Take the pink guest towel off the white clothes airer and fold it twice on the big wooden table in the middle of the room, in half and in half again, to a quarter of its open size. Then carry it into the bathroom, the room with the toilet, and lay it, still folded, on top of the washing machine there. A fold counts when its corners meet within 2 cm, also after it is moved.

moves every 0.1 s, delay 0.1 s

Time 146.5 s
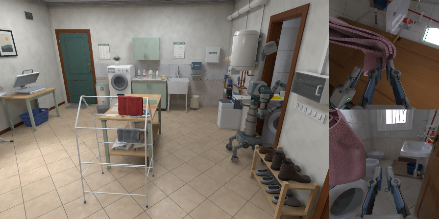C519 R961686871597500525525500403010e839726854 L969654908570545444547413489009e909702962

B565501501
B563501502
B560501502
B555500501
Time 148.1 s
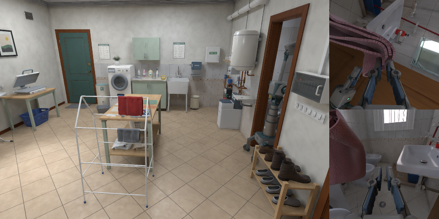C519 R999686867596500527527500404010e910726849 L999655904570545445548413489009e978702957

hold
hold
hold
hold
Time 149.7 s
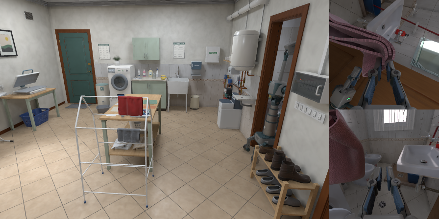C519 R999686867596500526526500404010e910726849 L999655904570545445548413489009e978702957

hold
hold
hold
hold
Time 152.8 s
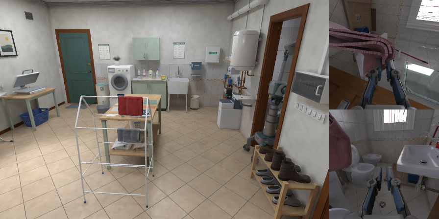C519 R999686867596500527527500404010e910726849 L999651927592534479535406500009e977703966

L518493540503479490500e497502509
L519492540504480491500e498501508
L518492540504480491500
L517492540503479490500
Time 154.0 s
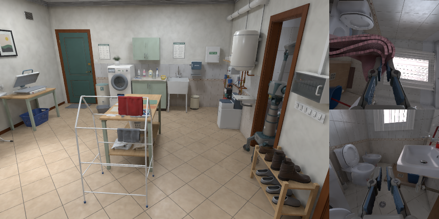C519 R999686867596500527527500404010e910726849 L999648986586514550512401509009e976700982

L498501551496494505500
L498501551496493505500
L498501551496493505500
L498502550496494505500
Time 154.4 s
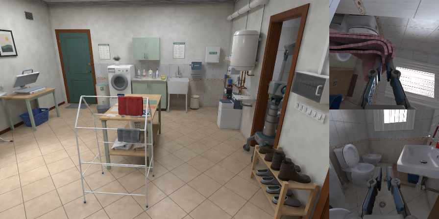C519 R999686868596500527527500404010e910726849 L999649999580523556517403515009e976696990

L498501550496494505500
L498501551496494504500
L498501550496494504500
L498501550496494505500
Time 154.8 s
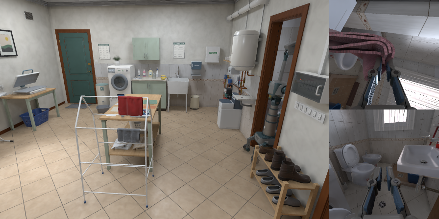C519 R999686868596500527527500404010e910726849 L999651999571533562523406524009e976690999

L498501551496494505500e506480512
L498501550496494505500
L498501549496493505500
L498501548496494504500
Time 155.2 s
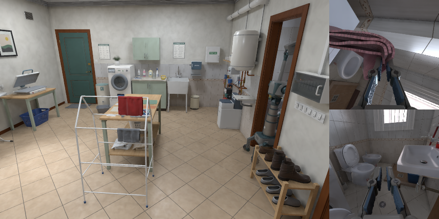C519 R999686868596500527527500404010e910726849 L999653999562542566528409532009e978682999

L498500545497495504500
L498500532498496503500
L498499518499497502500
L498498508
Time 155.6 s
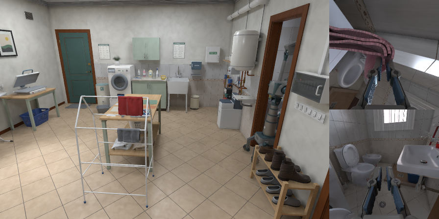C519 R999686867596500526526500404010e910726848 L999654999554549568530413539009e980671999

hold
hold
hold
hold
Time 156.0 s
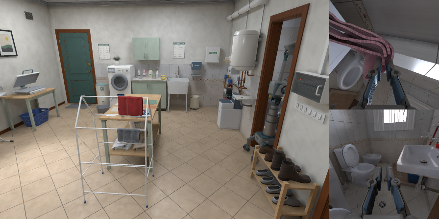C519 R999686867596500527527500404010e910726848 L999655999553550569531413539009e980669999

hold
hold
hold
hold
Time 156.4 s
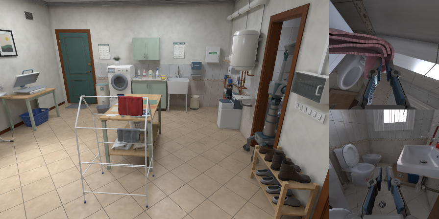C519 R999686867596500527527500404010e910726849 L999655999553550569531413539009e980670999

hold
hold
hold
hold
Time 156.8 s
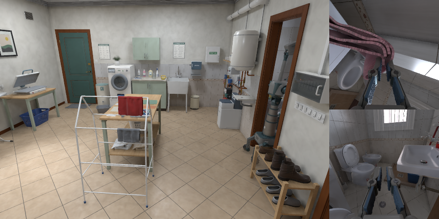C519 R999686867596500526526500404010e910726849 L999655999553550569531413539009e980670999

hold
hold
hold
hold
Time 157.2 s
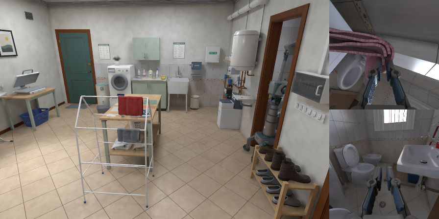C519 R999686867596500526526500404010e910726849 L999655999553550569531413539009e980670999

hold
hold
hold
hold
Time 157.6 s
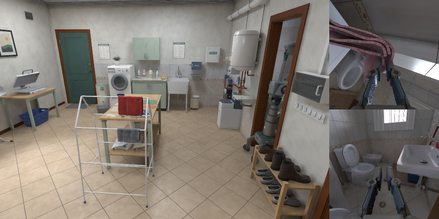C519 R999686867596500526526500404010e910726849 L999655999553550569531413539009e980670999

hold
hold
hold
hold
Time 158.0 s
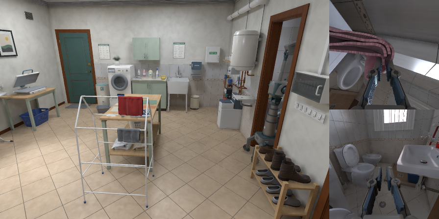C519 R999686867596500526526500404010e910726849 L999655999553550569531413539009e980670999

hold
hold
hold
hold
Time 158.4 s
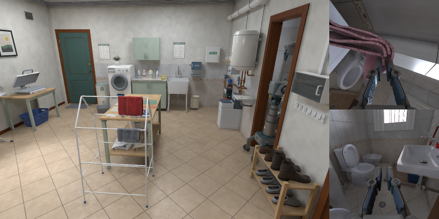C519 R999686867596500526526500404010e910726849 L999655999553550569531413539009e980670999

hold
hold
hold
hold
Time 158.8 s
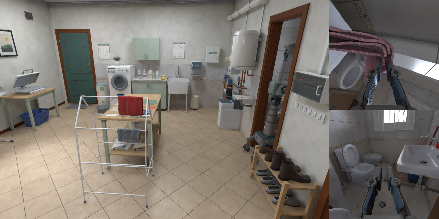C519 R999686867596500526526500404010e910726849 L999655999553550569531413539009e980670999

hold
hold
hold
hold
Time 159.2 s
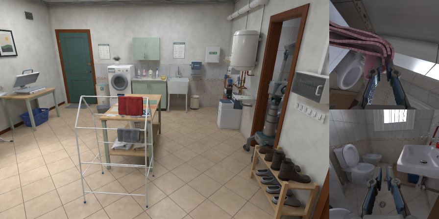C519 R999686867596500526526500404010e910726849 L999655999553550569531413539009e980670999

hold
hold
L498502498
L498507495
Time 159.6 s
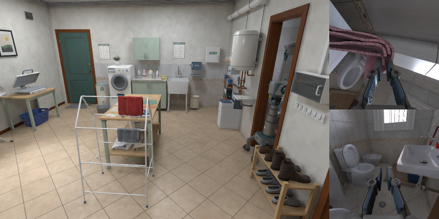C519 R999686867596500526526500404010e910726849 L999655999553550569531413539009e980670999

L498516492
L498524489499500500500
L498528487
L497529485
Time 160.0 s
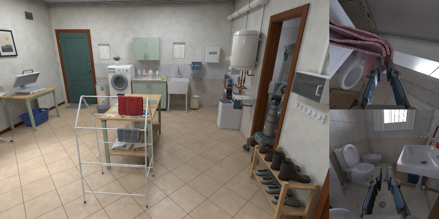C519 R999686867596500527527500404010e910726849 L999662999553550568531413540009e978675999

L496527480
L496524474
L496522470e494524485
L495521468e494523484
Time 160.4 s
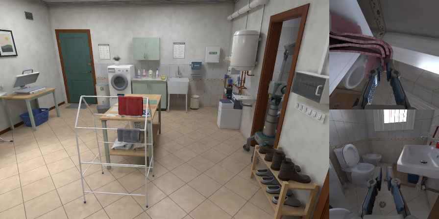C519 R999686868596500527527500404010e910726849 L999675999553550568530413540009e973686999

L495521467e493522484
L495520468e492519485
L495521468500500501500e492519484
L495521468e492517484
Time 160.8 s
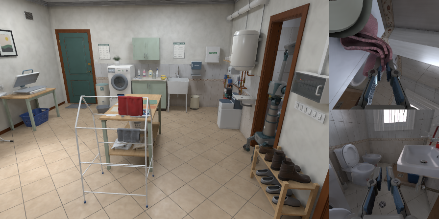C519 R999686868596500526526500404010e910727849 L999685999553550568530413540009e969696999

L495521469
L495519471
L496518472
L496516474
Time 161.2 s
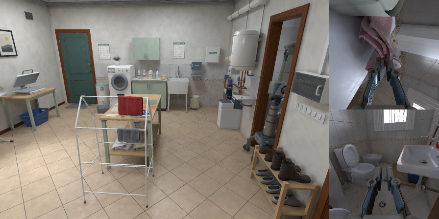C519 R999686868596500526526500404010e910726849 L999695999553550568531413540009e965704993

L496516475
L496516475
L497515476
L497514478
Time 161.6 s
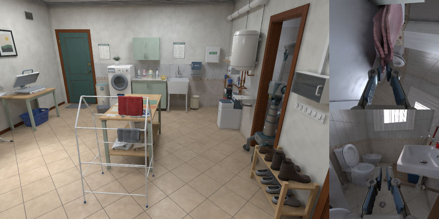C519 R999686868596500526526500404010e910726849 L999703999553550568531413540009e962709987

L497510483
L498506489
hold
L499499498
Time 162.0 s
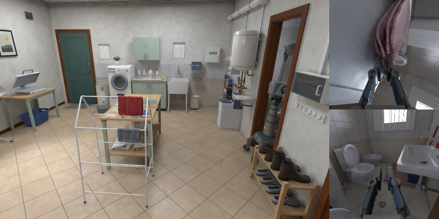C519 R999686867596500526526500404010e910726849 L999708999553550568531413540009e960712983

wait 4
L499497500
hold
L499497500
hold
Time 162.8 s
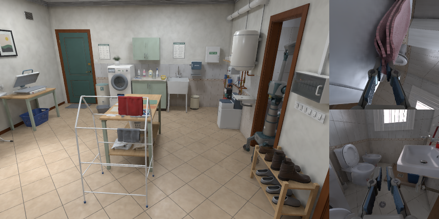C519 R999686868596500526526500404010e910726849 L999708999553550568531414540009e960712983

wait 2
L499497499500500500510
L499497499500500500523
L499496499
L499495499500500500518
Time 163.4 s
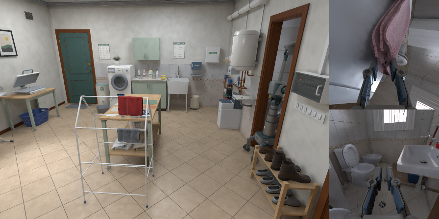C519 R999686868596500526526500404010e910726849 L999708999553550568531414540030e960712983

L499494499
L498494498
L495495494
L492496490
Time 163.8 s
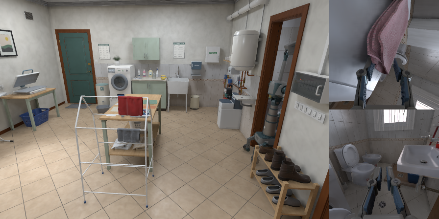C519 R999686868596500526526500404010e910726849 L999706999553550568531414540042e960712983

L488496485
L485497481
L484496479
L485491480
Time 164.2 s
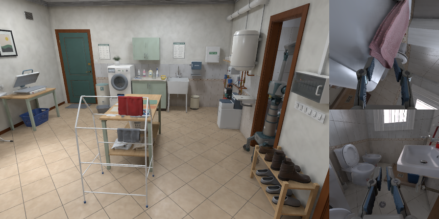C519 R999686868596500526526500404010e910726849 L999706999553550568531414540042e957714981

L487480483500499500500
L490470486500497500500
L494467491501492500500
L498468495502487500500
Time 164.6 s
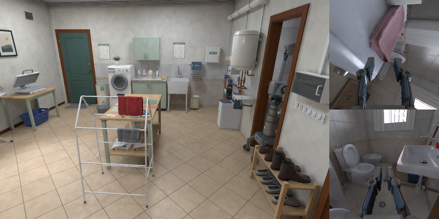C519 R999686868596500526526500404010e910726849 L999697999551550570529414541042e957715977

L501474498502482499500
L503479501503478499500
L504480501503476499500e534477480
L503480500503477499500e533476472
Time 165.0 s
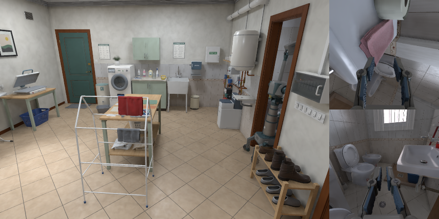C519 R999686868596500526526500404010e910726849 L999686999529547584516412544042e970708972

L502481499503478499500e530475468
L502482499503480499500e528473470
L501487498502485500500e520478480
L500492499501491500500e512485489
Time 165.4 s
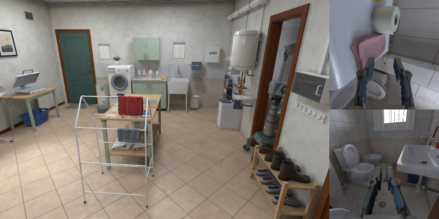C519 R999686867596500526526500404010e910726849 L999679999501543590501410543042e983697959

L499495500
hold
hold
hold
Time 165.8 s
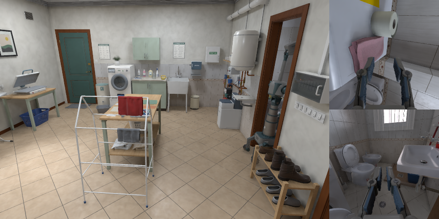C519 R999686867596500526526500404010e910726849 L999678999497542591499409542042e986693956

hold
hold
hold
L499499500
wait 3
L499498501500501502504
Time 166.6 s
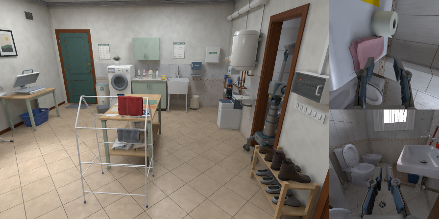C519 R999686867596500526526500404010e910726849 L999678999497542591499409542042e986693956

L499499503500504506509e500500496
L499500505500508512500
L498500507500512517505
L498500510500514520500
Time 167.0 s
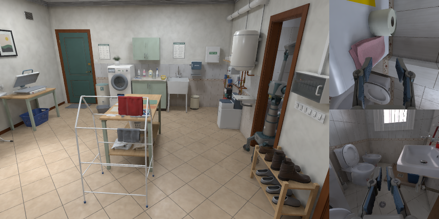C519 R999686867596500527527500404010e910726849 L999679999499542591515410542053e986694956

L499501511500514521505
L499501511500514521500
L499500510499514521504
L499501510499514521500
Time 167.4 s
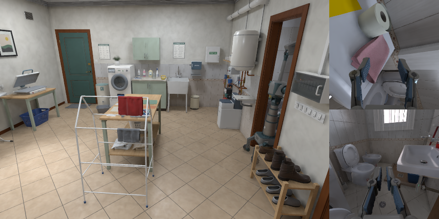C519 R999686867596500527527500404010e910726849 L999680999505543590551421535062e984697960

L499501510500515521505
L498501510500515521500
L498500510500514522505
L499501510500514522500
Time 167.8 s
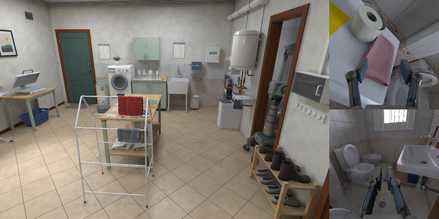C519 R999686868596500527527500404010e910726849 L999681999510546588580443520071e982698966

L499501510499515521505
L499501510499514521500
L498501510500514521500
L498500509500514520500
